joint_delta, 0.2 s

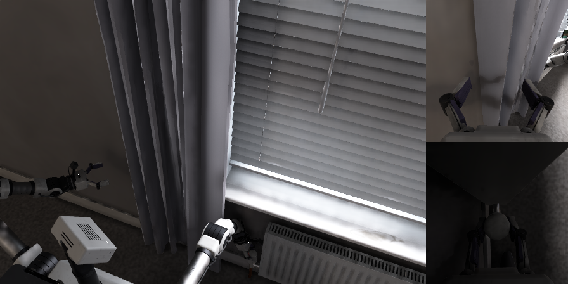R joints 93 4 54 141 45 -63, 665 -383 207, -1 -45 -89, -100 0 1, 42. L joints 169 59 130 99 -24 6, 536 274 669, 74 -67 -7, -67 -74 -2, 96. Torso joints 128. Camera -378 -598 2021, 66 27 -70, 38 -92 1

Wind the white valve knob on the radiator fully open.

R514502536466458487490 L499499500500499500500
